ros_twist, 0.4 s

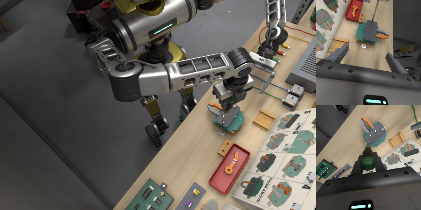R 427 53 228, 1 1 -100, 13 99 1, 29. L 363 224 119, 26 -72 -65, -94 -34 0, 110. Base. Camera 661 -258 881, -49 14 -86, 50 85 -15

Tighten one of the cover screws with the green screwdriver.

right_twist: {linear: {x: -0.002, y: -0.004, z: 0.001}, angular: {x: 0.00, y: 0.00, z: -1.88}}
right_gripper: {position: 0.000}
left_twist: {linear: {x: 0.000, y: 0.000, z: 0.000}, angular: {x: 0.00, y: 0.00, z: 0.00}}
left_gripper: {position: 0.110}
cmd_vel: {linear: {x: 0.000, y: 0.000}, angular: {z: 0.000}}
